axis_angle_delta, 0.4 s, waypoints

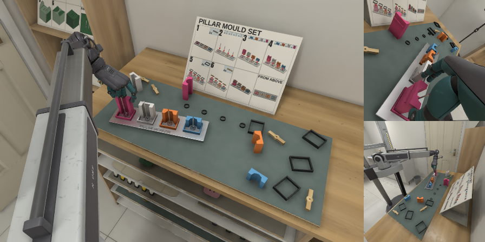R 471 534 115, -2 -1 -100, 49 -87 0, 66, tips 15 7 122, 24 88 123, 6 88 123, -9 31 77, -18 31 69. Base. Camera 158 -107 710, 46 49 -74, 70 -71 -3

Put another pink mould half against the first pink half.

position: 6.5 -2.5 4.2; rotation: 0.02 0.00 1.00 23.2; gripper: 6.8; thumb: 0.0 -0.1 0.0; index: 0.0 0.1 0.0; middle: 0.0 0.0 0.0; ring: 0.0 0.0 0.0; little: 0.0 0.2 0.2
base: 0.0 0.0 0.0
